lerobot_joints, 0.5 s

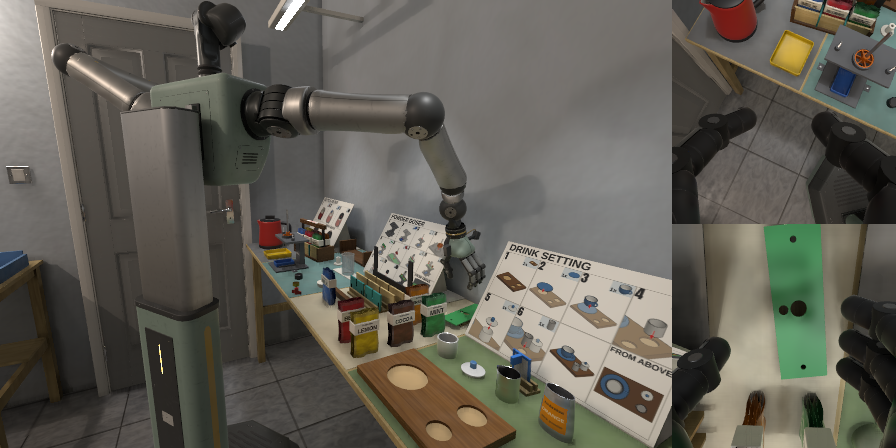R joints 68 86 -103 84 -43 -7 -152, 416 -656 935, 21 -14 -97, -49 -87 2, 72, tips 0 -46 145, 23 44 147, 0 44 147, -23 44 147. L joints 40 135 -38 138 -29 17 -154, 415 421 1322, 62 -17 -77, -25 -97 0, 36, tips 0 28 145, 23 -102 129, 0 -26 147, -23 -100 132. Torso joints 908. Base. Camera -624 -772 1296, 86 47 -19, 48 -88 -1
{"right_j1.pos": 68.1, "right_j2.pos": 85.9, "right_j3.pos": -102.7, "right_j4.pos": 84.3, "right_j5.pos": -43.2, "right_j6.pos": -6.5, "right_j7.pos": -152.0, "right_grip.pos": 57, "right_thumb_x.pos": 0.0, "right_thumb_y.pos": -45.5, "right_thumb_z.pos": 145.2, "right_index_x.pos": 23.0, "right_index_y.pos": 44.0, "right_index_z.pos": 146.8, "right_middle_x.pos": 0.0, "right_middle_y.pos": 44.1, "right_middle_z.pos": 146.6, "right_ring_x.pos": -23.0, "right_ring_y.pos": 43.5, "right_ring_z.pos": 146.5, "left_j1.pos": 40.2, "left_j2.pos": 135.3, "left_j3.pos": -38.5, "left_j4.pos": 138.0, "left_j5.pos": -29.1, "left_j6.pos": 17.1, "left_j7.pos": -154.0, "left_grip.pos": 29, "left_thumb_x.pos": 0.0, "left_thumb_y.pos": 27.8, "left_thumb_z.pos": 145.0, "left_index_x.pos": 23.0, "left_index_y.pos": -102.3, "left_index_z.pos": 129.4, "left_middle_x.pos": 0.0, "left_middle_y.pos": -25.9, "left_middle_z.pos": 146.6, "left_ring_x.pos": -23.0, "left_ring_y.pos": -99.9, "left_ring_z.pos": 131.6, "t1.pos": 908.4, "forward.pos": 0.0, "left.pos": 0.0, "turn_left.pos": 0.0}

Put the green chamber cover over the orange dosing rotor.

{"right_j1.pos": 66.8, "right_j2.pos": 62.0, "right_j3.pos": -112.8, "right_j4.pos": 45.1, "right_j5.pos": -50.1, "right_j6.pos": 18.5, "right_j7.pos": -158.9, "right_grip.pos": 56, "right_thumb_x.pos": 0.0, "right_thumb_y.pos": -45.4, "right_thumb_z.pos": 145.3, "right_index_x.pos": 23.0, "right_index_y.pos": 44.0, "right_index_z.pos": 146.8, "right_middle_x.pos": 0.0, "right_middle_y.pos": 43.7, "right_middle_z.pos": 146.5, "right_ring_x.pos": -23.0, "right_ring_y.pos": 43.7, "right_ring_z.pos": 146.5, "left_j1.pos": 40.7, "left_j2.pos": 135.8, "left_j3.pos": -38.4, "left_j4.pos": 138.1, "left_j5.pos": -29.1, "left_j6.pos": 17.7, "left_j7.pos": -153.8, "left_grip.pos": 29, "left_thumb_x.pos": 0.0, "left_thumb_y.pos": 27.6, "left_thumb_z.pos": 145.0, "left_index_x.pos": 23.0, "left_index_y.pos": -102.8, "left_index_z.pos": 129.1, "left_middle_x.pos": 0.0, "left_middle_y.pos": -25.9, "left_middle_z.pos": 146.5, "left_ring_x.pos": -23.0, "left_ring_y.pos": -102.6, "left_ring_z.pos": 128.9, "t1.pos": 905.6, "forward.pos": 0.0, "left.pos": 0.1, "turn_left.pos": 0.0}
